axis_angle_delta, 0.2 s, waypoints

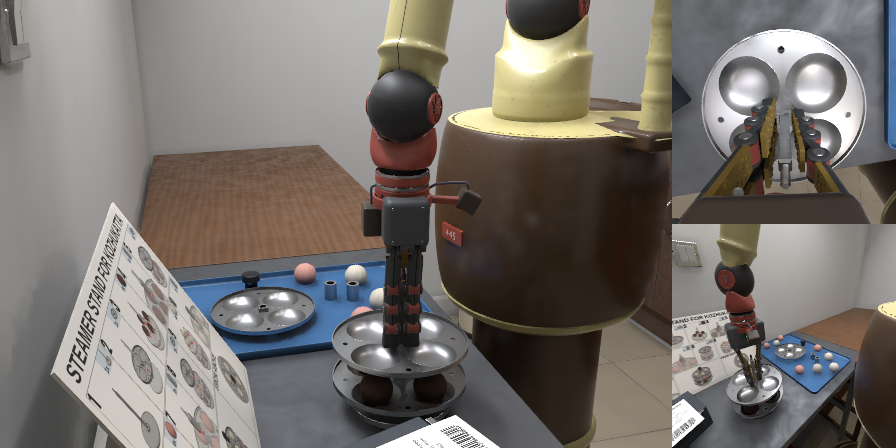R 440 253 107, 1 -1 -100, -33 -94 0, 16. Camera 799 912 490, -37 -88 -31, -92 39 -2

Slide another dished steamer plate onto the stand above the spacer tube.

position: 0.1 0.0 0.0; rotation: 0.89 -0.09 -0.44 0.1; gripper: 0.0
